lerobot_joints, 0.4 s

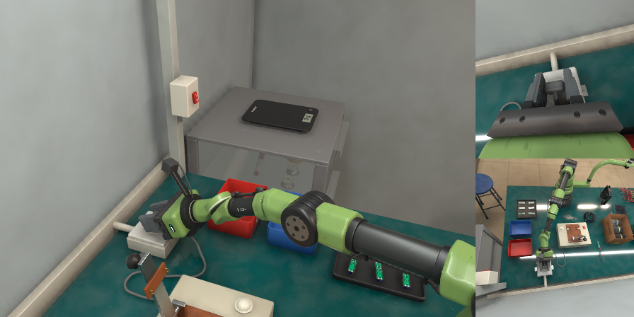R joints 25 95 28 98 23 60, 558 -190 63, 90 -5 -44, -5 -100 0, 31. Camera 191 338 602, 28 -80 -53, -94 -34 2
{"j1.pos": 24.5, "j2.pos": 95.1, "j3.pos": 27.5, "j4.pos": 97.8, "j5.pos": 22.9, "j6.pos": 59.9, "grip.pos": 33}

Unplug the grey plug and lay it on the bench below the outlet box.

{"j1.pos": 24.5, "j2.pos": 92.9, "j3.pos": 30.8, "j4.pos": 100.8, "j5.pos": 23.3, "j6.pos": 56.5, "grip.pos": 0}
